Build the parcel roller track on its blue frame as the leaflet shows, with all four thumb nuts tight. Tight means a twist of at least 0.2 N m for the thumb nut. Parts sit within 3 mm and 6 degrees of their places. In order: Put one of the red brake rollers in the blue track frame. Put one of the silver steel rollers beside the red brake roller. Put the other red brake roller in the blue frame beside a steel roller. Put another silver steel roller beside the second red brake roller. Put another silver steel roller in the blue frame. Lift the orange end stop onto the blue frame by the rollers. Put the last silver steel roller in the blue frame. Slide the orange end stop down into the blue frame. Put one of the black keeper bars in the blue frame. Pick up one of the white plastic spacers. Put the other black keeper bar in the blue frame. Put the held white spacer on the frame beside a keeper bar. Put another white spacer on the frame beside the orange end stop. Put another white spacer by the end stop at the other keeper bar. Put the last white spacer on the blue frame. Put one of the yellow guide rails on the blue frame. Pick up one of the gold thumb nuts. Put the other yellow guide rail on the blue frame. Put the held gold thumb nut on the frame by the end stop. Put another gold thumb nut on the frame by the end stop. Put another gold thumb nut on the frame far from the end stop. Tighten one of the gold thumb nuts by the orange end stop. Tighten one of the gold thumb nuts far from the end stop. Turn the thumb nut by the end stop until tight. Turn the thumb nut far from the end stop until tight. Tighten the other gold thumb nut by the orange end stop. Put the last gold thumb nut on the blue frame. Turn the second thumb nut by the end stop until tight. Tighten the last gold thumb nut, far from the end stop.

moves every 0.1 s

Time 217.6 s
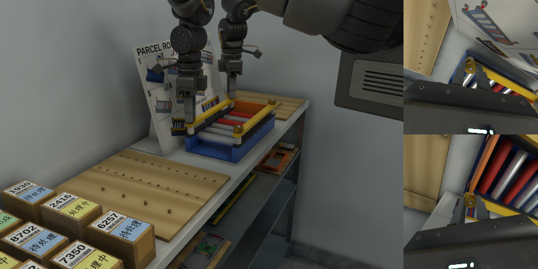C523 R526586535501600500501500400024e584496539 L493586476500600500532500595024e479484426

R502500500500568500500e502504503 L502501500500567500500
R502500500500567500500 L502501499500567500500
R502500500500566500500e501501501 L502501499500567500500e499502500
R502500500500566500500e500498500 L502501500500566500500
R501500500500566500500e500496499 L501501500500566500500e497505498
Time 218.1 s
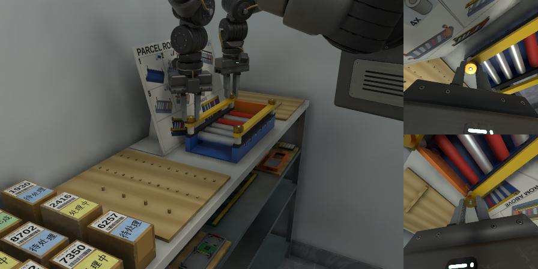C523 R526586535500600499410500456024e584497540 L493586477500600500599500513024e479483426

R501500499500566500500e500500500 L501501500500566500500
R501500499501567500500e500501500 L501501500500567500500
R501500499500567500500e500500500 L500501500500567500500e499502499
R501500499500567500500e500500500 L500501500500568500500
R501500499500566500500e500499500 L500501500500567500500
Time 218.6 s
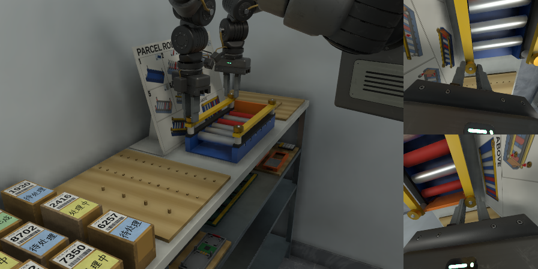C523 R526586535500600500421500561024e584497540 L493586476500600500555500417024e479484426

R501500499500567500500e500499500 L500500500500567500500
R500500499500567500500e499500499 L499500500500567500500
R500500500500566500500e500501500 L499500500500561500515
R500500500500566500500e499500499 L499500500500538500512e501498500
R500500500500567500500e500501500 L499500500500510500500
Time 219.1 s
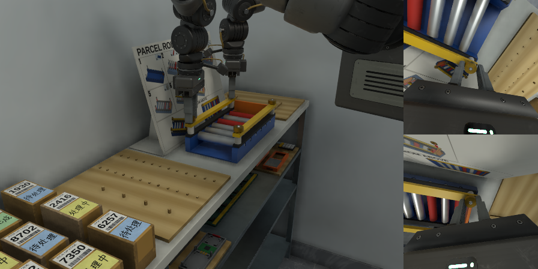C523 R526587535500600500520500598024e584498539 L493586476500600500470500405036e481480428

R500500501500567500500e501501501 L499500500500475500500
R501500501500563500514 L500500500500450500500
R501500501500540500512 L501500500500436500500
R501500501500509500500 L500501500500434500500
R500500501500475500500 L500500500500433500500e495510497
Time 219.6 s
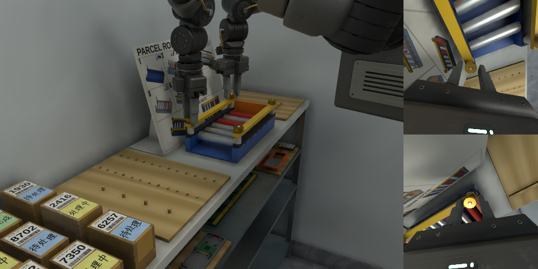C523 R527587535500600500574500568036e584499540 L493586476500600500553500415036e478484426

R500500500500451500500 L500500500500433500500
R500500499500438500500 L500500500500433500500
R500500499500435500500e499484495 L501501499500433500500
R500500500500433500500 L501500499500433500500
R501500501500433500500 L501500500500433500500e497507497
